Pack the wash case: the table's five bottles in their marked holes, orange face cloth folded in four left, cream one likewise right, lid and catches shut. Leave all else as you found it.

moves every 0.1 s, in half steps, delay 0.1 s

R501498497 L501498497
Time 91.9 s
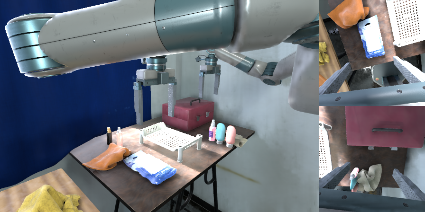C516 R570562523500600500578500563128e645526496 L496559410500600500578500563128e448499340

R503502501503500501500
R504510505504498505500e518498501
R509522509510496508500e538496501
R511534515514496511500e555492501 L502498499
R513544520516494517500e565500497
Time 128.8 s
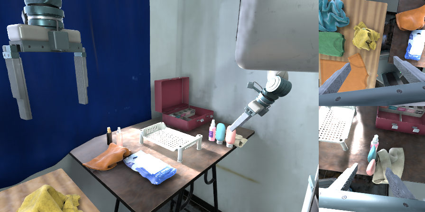C516 R591589469459582540570500571083e635470495 L440534357500600500549500587128e421474274

R501498497502500499495
hold
R501498497500500500495
R501498497
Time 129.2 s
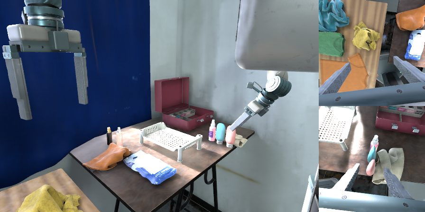C516 R591589469460582540570500571073e635470495 L440534357500600500549500587128e422474274

R500500500500500500495
R498504501500502500500
R497512503500506500497
R494520507500510500500e489524500
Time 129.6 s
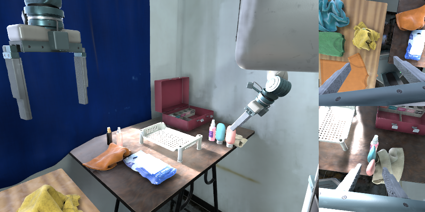C516 R591589469460582540570500571063e635470495 L440534357500600500549500587128e422474274

R492526510500512500500e488532499
R490532511500514500500
R488536512501514502497
R488534512500514500507
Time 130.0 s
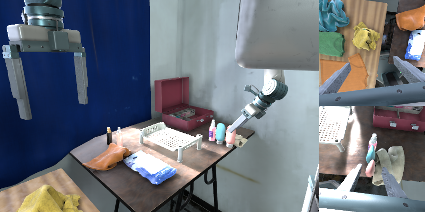C516 R590593471462582542574500567060e633475495 L440534357500600500549500587128e422474274

R490530513502512499500
R493522508502510499500
R494516507502508499500 L501498497
hold
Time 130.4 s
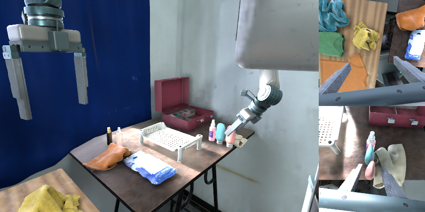C516 R588599473465582545579500561057e630480496 L440534357500600500549500587128e422474274

R500504500
hold
hold
hold
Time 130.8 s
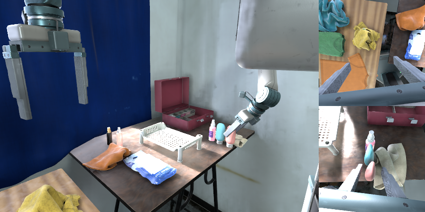C516 R587600474466582547580499560057e629482496 L440534357500600500549500587128e422474274

R501498497500500500495
hold
R501498497500500500495
hold
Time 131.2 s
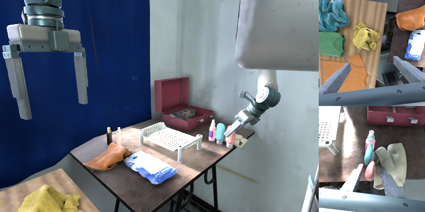C516 R587600474466582546580499560047e629482496 L440534357500600500549500587128e422474274

R499498498500500500495
hold
R500498500500500500495
R502498499
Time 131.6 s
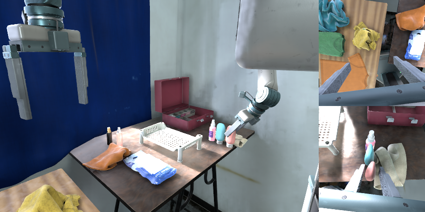C516 R587600474466582546580499560037e629482496 L440534357500600500549500587128e422474274

R502498499500500500495
hold
R501498497501500502495
hold
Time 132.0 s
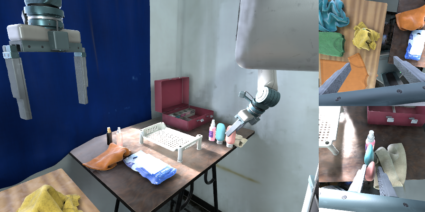C516 R587600474466582546580499560027e629482496 L440534357500600500549500587128e422474274

R501498497500500500495
hold
hold
hold
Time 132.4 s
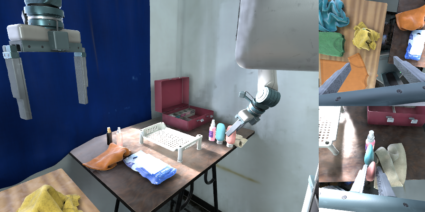C516 R587600474466582546580499560027e629482496 L440534357500600500549500587128e422474274

R501486497
R503470497
R503448497
R505432498
R510424508
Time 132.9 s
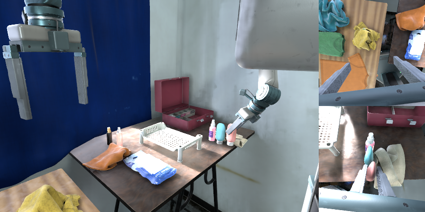C516 R588598474467582546580499559027e631479496 L440534357500600500549500587128e422474274

R520426520
R530442542501498502500
R535462559501496502500
R519474571501494502500
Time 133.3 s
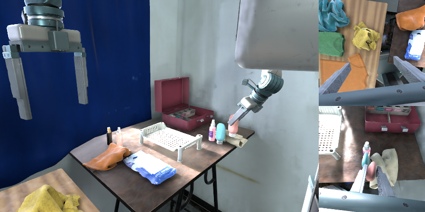C516 R590586477466582546580499560027e637465494 L440534357500600500549500587128e422474274

R493480573
R467480572500494500500
R450480569500494500500
R440480566500494500500
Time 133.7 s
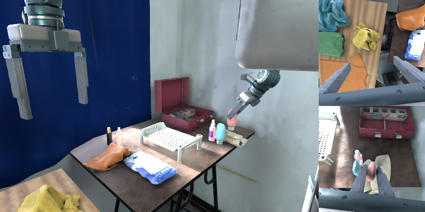C516 R591582489465582545578500562027e642454492 L440534357500600500549500587128e422474274

R436480562500494500500
R433482561
R431484562503494501500
R430486560
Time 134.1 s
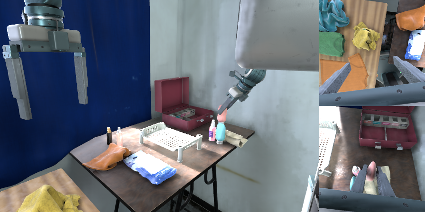C516 R580580500464582544576500565027e642451491 L440534357500600500549500587128e422474274

R430486558501494502500
R429488556500494500500
R429490556
R428492554500496500500
